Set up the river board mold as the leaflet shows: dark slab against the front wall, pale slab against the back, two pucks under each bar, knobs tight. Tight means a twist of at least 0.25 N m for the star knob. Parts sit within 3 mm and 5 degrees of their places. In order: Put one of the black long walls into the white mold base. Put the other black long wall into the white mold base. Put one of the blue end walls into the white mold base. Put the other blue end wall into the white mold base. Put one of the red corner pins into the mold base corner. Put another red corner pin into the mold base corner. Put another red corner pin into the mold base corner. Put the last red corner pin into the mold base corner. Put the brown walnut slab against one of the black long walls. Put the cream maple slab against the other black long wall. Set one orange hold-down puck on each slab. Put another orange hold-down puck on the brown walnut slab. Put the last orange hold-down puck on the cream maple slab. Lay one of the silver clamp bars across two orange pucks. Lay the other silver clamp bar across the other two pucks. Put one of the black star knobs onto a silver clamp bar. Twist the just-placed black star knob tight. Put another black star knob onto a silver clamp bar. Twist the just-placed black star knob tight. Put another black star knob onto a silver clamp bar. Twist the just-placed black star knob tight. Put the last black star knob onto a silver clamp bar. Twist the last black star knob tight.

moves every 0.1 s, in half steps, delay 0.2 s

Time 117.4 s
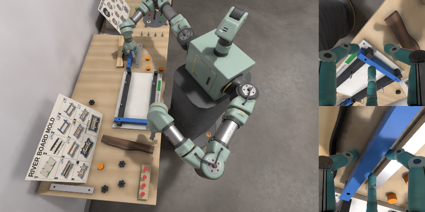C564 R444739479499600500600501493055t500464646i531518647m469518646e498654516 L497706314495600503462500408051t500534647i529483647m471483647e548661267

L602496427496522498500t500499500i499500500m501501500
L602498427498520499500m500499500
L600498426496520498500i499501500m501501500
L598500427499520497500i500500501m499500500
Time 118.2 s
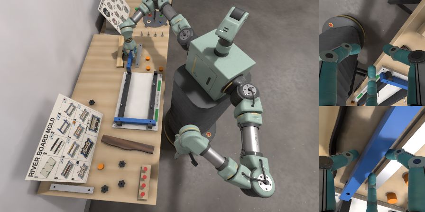C564 R444739479499600500600501493055t500464646i531518647m469518646e498654516 L529706290497600502440500420048t500532647i528484647m472484646e588659252

L597496429498522499500i499500500
L597496429498522499500i501500500
L594496430499520497500i500500501
L594496430497520496500t500499500
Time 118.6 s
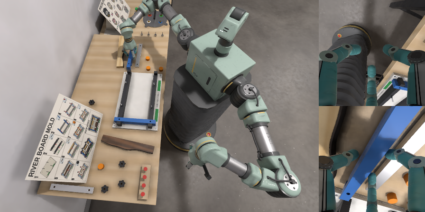C564 R444739479499600500600501493055t500464646i531518647m469518646e498654516 L544706278498600501431499428047t500532647i527484646m473484646e609658252

L591496431497520496500
L588496433496520498500
L580496438498518499500i498501499
L571498447498516499500i499500499m501501500
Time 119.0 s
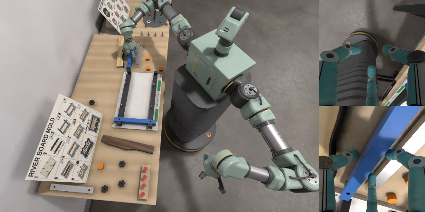C564 R444739478499600500600501493055t500464646i531518647m469518646e498654516 L560706266499600501423500437046t500531647i527484647m473484646e627658256

L559498457499514497500
L544500469498510499500
L532498478498506499500
hold
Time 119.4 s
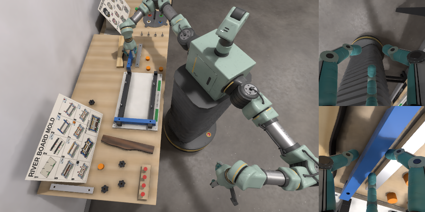C564 R444739478499600500600501493055t500464646i531518647m469518646e498654516 L571705257500600500417500444045t500531647i526485646m474485646e639659262

L510498494500502500500
hold
hold
L502498501
